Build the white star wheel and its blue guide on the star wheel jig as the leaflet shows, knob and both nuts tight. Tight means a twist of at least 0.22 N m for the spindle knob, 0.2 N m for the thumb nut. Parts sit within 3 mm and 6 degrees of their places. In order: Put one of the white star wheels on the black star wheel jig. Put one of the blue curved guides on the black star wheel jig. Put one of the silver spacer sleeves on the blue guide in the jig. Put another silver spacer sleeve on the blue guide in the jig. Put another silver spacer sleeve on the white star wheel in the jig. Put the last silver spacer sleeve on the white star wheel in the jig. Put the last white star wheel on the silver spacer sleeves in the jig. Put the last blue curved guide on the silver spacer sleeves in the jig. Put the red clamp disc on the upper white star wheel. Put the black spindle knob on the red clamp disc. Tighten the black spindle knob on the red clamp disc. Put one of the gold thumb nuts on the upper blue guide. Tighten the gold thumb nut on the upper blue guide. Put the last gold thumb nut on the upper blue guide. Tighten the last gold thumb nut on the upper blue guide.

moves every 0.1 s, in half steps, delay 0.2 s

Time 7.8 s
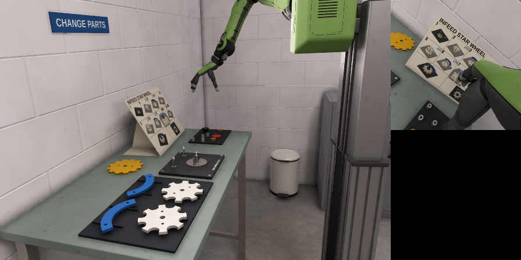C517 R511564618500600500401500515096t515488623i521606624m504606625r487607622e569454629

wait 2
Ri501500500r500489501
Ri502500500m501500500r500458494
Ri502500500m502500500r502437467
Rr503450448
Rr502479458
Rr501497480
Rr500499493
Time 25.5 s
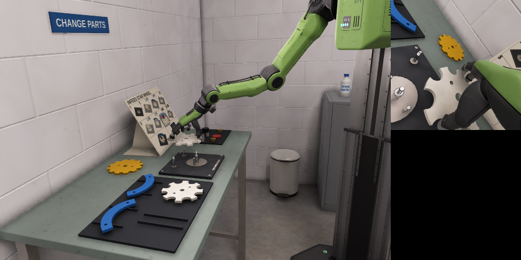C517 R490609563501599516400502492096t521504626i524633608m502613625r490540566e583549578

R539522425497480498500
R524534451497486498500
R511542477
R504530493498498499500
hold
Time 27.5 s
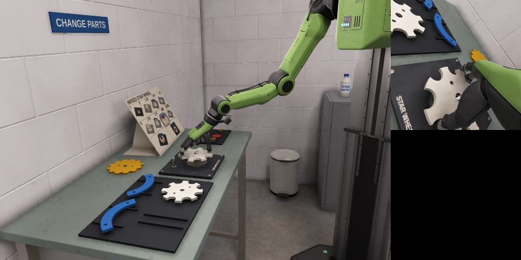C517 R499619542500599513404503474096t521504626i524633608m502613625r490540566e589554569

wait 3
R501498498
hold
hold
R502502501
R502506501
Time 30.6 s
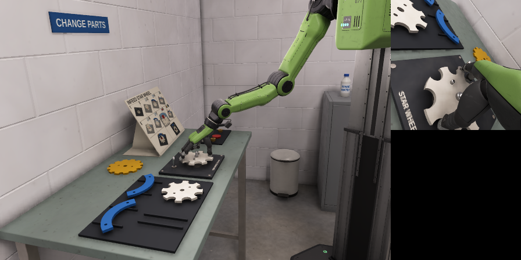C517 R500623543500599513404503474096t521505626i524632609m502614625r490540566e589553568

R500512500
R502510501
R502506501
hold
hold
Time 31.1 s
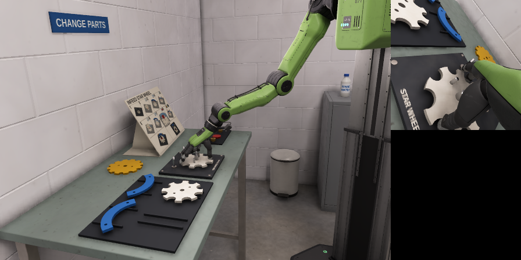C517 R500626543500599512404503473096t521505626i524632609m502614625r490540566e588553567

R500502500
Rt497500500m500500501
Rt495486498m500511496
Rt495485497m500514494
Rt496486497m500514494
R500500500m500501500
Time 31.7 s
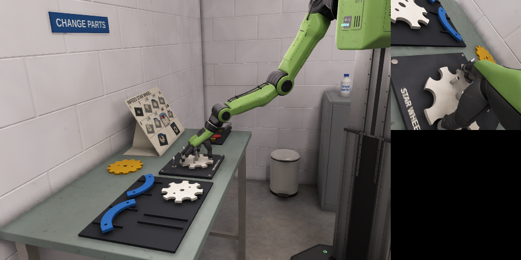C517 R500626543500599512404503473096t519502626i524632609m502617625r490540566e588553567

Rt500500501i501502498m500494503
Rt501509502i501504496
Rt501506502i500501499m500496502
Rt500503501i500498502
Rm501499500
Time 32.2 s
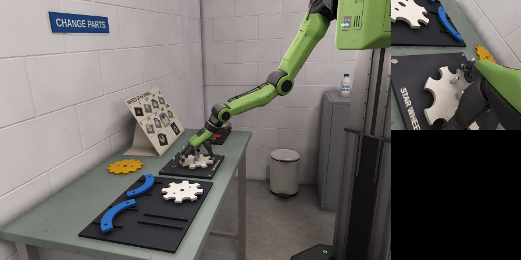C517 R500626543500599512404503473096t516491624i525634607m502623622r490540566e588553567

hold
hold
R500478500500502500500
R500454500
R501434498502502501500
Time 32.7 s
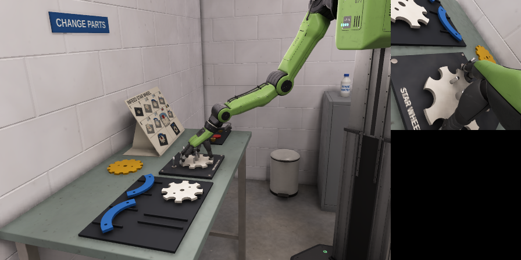C517 R500626543500599512404503473096t517494625i525632609m503621623r490540566e588553568

R501422498503502499500t500501500m500501500
R500408500503504499500
R498400503503506499500
R496396507500510500500m501500500
R496398511500512500500
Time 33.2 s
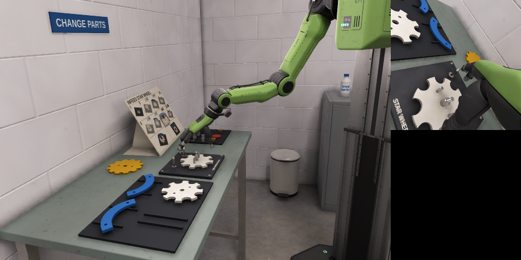C517 R500606543500599514403503476096t517495625i525632609m503622623r490540566e590554572

R492398521501516498500
R488400528500522496500
R487416539498528496500
R485436549498532496500
R489462554497534498500
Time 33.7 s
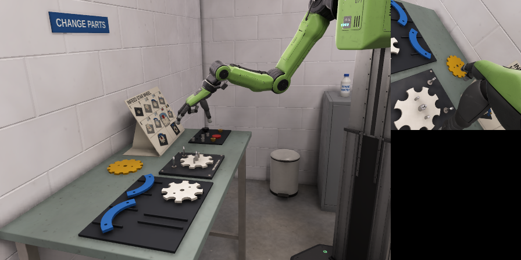C517 R498580548503599513400504491096t517495625i525632609m504622623r490540566e584550576

R495480553495536497500
R501494554494536499500
R507496552496536500500
R513500549495534501500
R519500548496534502500
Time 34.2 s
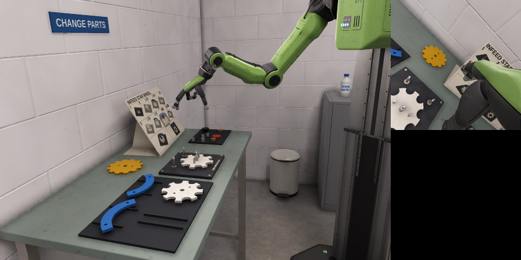C517 R497572560508599508402506520096t517495625i525632609m504622623r490540566e580547581

R523502544495534504500
R525500537495532504500
R524500530496528502500
R521500524496522502500
R514500515499514502500
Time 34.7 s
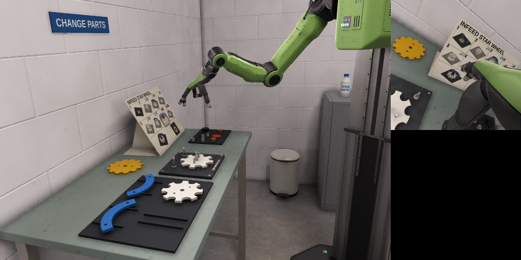C517 R501573571506600501413505549096t517495625i525632609m504622623r490540566e583546590

hold
hold
hold
hold
Ri498496503m500493502
Rt499497499i494488508m499461501
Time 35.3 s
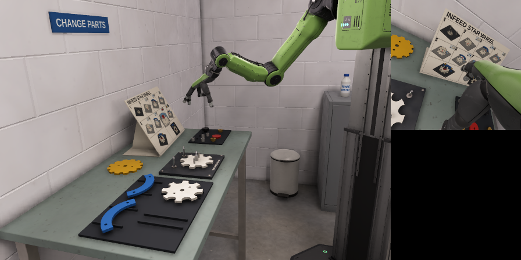C517 R504573574505600499418505558096t517495625i525632609m504622623r490540566e585546594

Rt499495499i492480512m500435482
Rt499494498i493479510m502436457
Rm503463454
hold
hold
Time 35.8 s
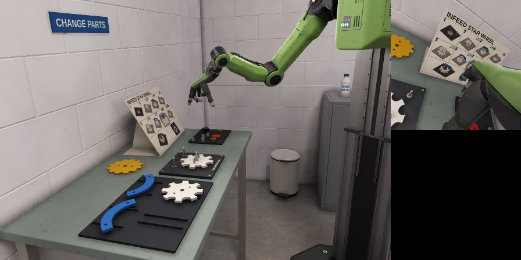C517 R504573574505600499418505558074t516489623i516608623m505549594r490540566e585546593

Rm500500496
Ri500504499
B500500502
B500500506
B500500507
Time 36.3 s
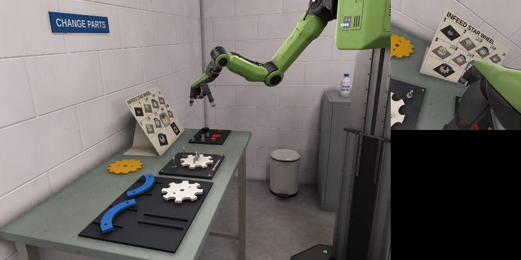C517 R504573574505600499418505558071t515488623i515604624m506544574r490540566e585546593

B502500505
B508500506
B518500511
B529500518
B539501524
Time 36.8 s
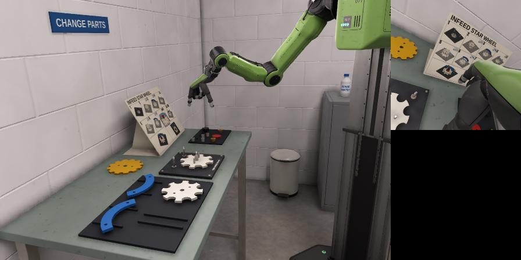C517 R503572570505600499417505556072t515488623i515606624m506544574r490540566e583546591

R492502493 B547501530
B555502533
R499500497 B561502536
R499500497 B566502539
B569503540
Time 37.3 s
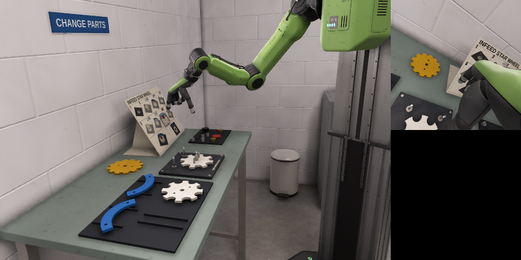C517 R476572538505600499411505546072t515488623i515606624m506544574r490540566e553546567

B571503543
B571503541
B569503540
B565503538
B560502535
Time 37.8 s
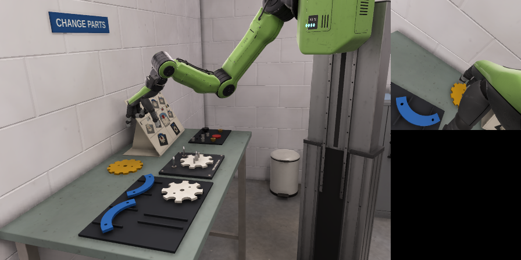C517 R449573495506600500406505534072t515488623i515606624m506544574r490540566e525546539

B555502530
B547501528
B538501523
B529501517
R506496506 B519501511
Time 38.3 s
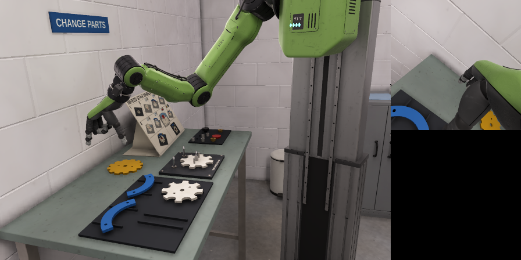C517 R430573452506600501402505521072t515488623i515606624m506544574r490540566e497546501

B509500504
hold
R502498504
hold
hold
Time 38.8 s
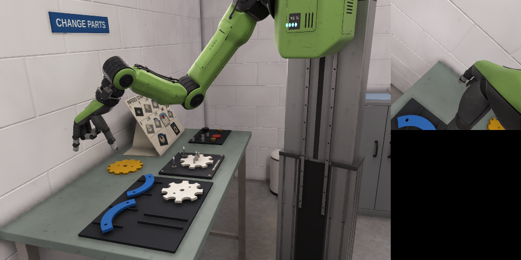C517 R428572446505600501402505520072t515488623i515606624m506544574r490540566e493546495

hold
hold
hold
hold
hold
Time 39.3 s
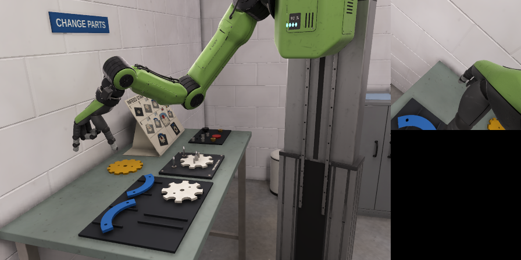C517 R428573445505600501402505519072t515488623i515606624m506544574r490540566e493546495

hold
R500504500
R500514500e500514500
R500526500e500528500
R500540500e500540500
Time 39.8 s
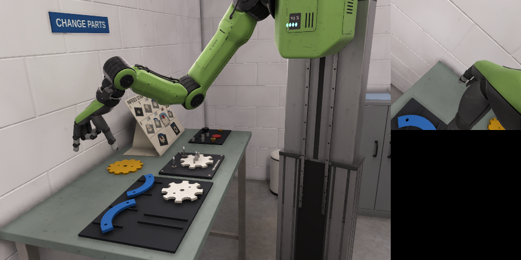C517 R428573445505600501402505519072t515488623i515606624m506544574r490540566e493546495

R501550498e502544501
R501556498e503548502
R501550498e502546501
R500546500e500544500
R500544500e500544500
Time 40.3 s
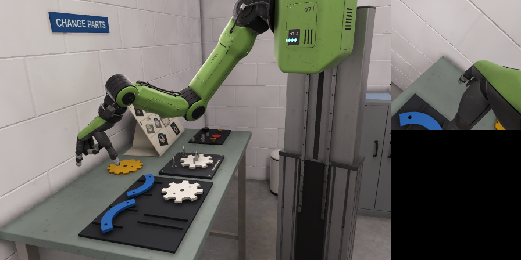C517 R428585445506600501402505519072t515488623i515606624m506544574r490540566e494557496

R500546500e500544500
R501544498e500544500
R501544498e500544500
R501544498e500544500
R500544500e500544500
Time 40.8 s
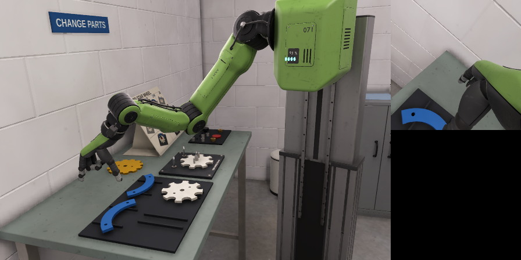C517 R428597445506600501402505519072t515488623i515606624m506544574r490540566e494569496

R500544500e500544500
R500540500e498544499
R501528498e497538498
R501514498e497522498
hold
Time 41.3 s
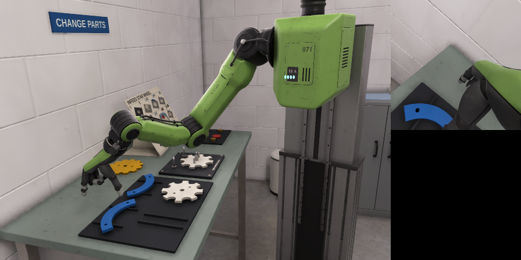C517 R428608445505600501402505519072t515488623i515606624m506544574r490540566e494581496

hold
hold
hold
hold
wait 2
R500500500
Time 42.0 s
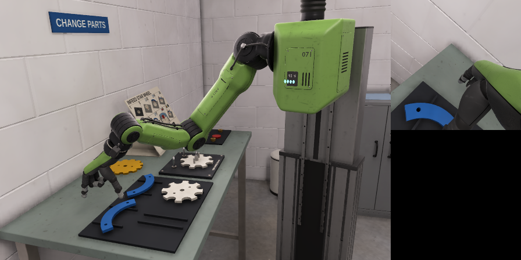C517 R428609445505600501402505519072t515488623i515606624m506544574r490540566e493583495

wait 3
R507522492497496501500t500506502i500498501
R513546485493494500500t500517502i500490502
R511562488494494499500t500517501i500489501
R506562494496496500500i500489500
R503554499497498498500t500510500i500494499
R502542501498498499500t499507500i499490499
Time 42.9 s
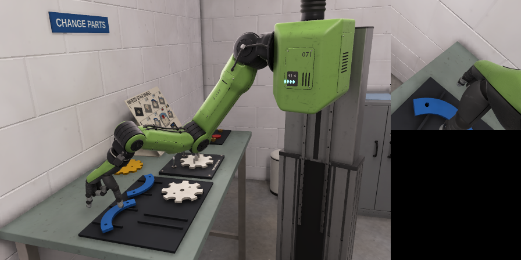C517 R429619443506600498401506516049t516504625i515594627m506544574r490540566e498587496

R500522500t499508500i499488500
Ri500490500
Rt500503500
R501500498500500500500t501503500i501496500r500500499
Rt500501500i500497500
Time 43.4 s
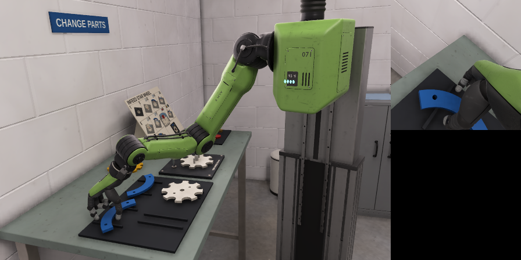C517 R430626443507600496401507514032t515515624i515579625m506544574r490540566e499588497

R500500500t500503500i500495500
Rt500504500i500495500
Rt500504500i500495500r500500501
Rt500504500i500495500
Rt500504500i500495500
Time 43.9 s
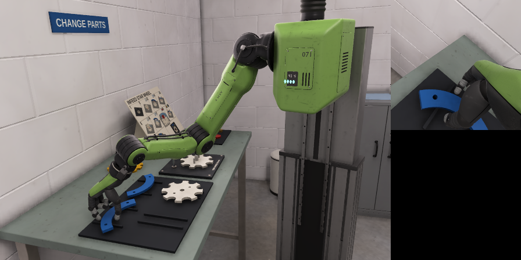C517 R430626443507600496401507514026t515518624i515574625m506544574r490540565e499588497

Rt500505500i500495500
Rt500505500i500495500
Rt500505500i500495500
Rt500506498i500493498r500500499
Rt502520494i503480493m500500497r500500497
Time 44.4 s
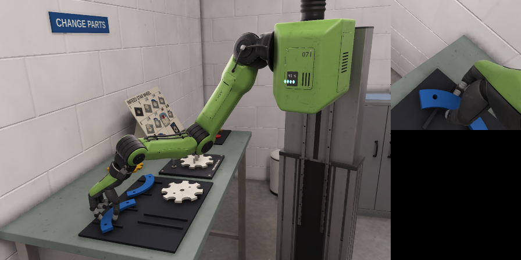C517 R430626443507600496401507514016t515524625i515567626m506543574r490540566e499588497

Rt503532488i505469486
Rt504536486i506467484m500500497r500500497
R500498500i505466484m500500497r500500497
R500494500m500500497
R501480498m500500497r500500497
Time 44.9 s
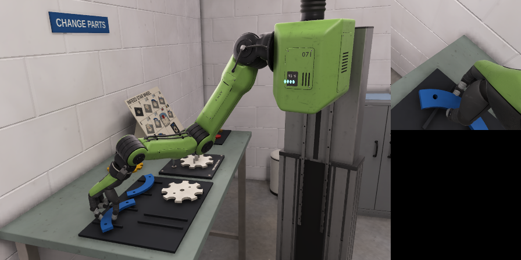C517 R430626443507600496401507514013t515526624i516565625m506544570r490540562e499588497

R501466498502502501500m500500497
R501450498m500500497r500501497
R499442497502504501500
R501442498502504501500m500500497r500501498
R503450499502502501500
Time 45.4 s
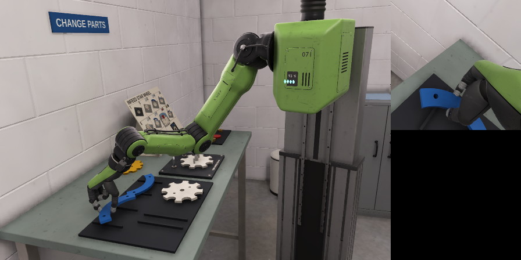C517 R430618443506600497401506515013t515526624i516565625m506544566r490541558e498587496

R503468499m500501498r500501498
hold
hold
hold
B498500497
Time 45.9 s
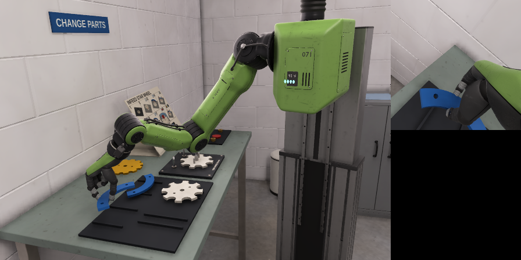C517 R430610443505600498402505517013t515526624i516565625m506545563r490542556e495585495

B491500488
B482500474
R503498506500502500500 B472501459
R504496509 B464502447
B457503437
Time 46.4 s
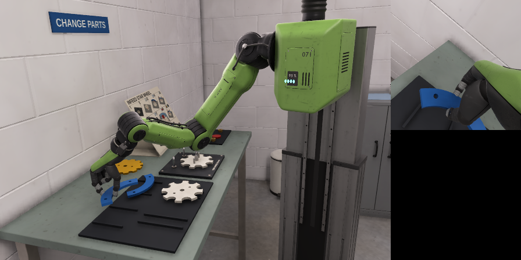C517 R431610453505600498403505522013t515526624i516565625m506545563r490542556e498585501

R503498502499500502500 B451503431
R502498501 B447504426
B446504423
B446504423
B447504427
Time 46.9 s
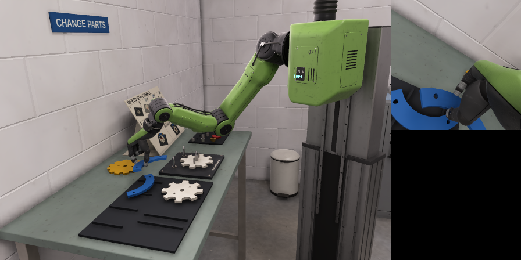C517 R451610517504600497413505548013t515526624i516565625m506545563r490542556e530584546

B451503431
Rt505535485i505467484r500501500 B456503439
R499500497 B463502449
B471501460
B481501473
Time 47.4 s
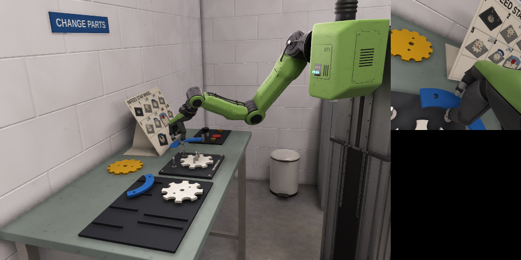C517 R481610563503600496426505567013t515527624i516565625m506545563r490543556e560585571

R495500497 B491501486
R496500495 B498501494
R495502497 B500501494
B500501492
R502498501
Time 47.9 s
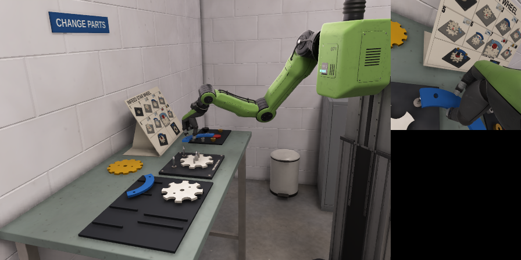C517 R491610574502600496430505571013t515527624i517565625m506545563r490543556e574585580

hold
hold
hold
R489500487501492498500 B500500500
R483498474499482497500t506534486i505466484
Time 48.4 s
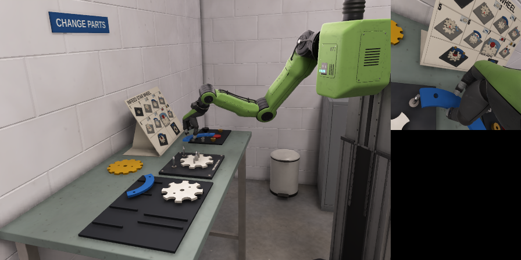C517 R492610576503600496431505572013t515527624i517565625m506545563r490543556e575585580

R474498462499476497500
R471500455499472497500
R466498448501468498500
R465498445501466498500
R466498443500466500500t500535486i506467485
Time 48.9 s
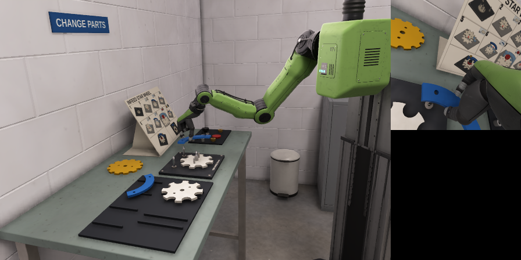C517 R486610568506600496419507558013t519526624i515564625m506545563r490543556e571585575

R470500441502468501500
R471502442502468501500
R470502443502468504500
R471504446502470504500
R475508451502474504500
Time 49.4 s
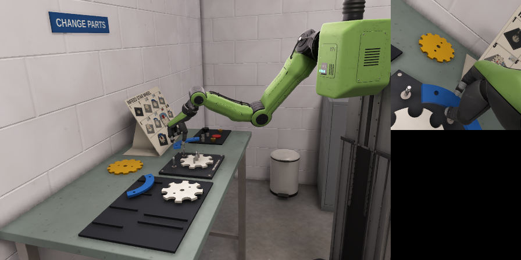C517 R477610554507600500405506531013t518527624i516565625m506545563r490543556e565585564

R483516462501482503500
R488522472501488503500t501534486i506466484
R494516487
R499506495500498500500
hold
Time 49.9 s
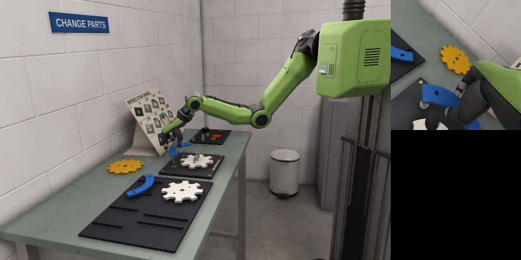C517 R472613544504600502401504514013t518527624i515565625m506545563r490543556e563584556

hold
R498500499504492500500
R498500499509486501500
R498500499510484499500t500534486
R501500498507486500500
R501500498504492500500
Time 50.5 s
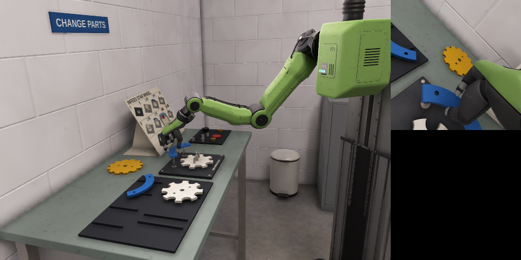C517 R472614544504600505400503508013t517527624i515565625m506545563r490543556e563584555

hold
hold
R500500500498504499500
R499500502496506500500
R499498502495508501500
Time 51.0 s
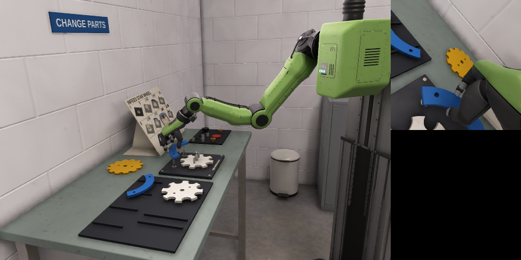C517 R472614544503599509400503502013t515527624i515565625m506545563r490543556e563585555

R500498500496506502500
R502498501497504501500
R500500500
R500500500
hold
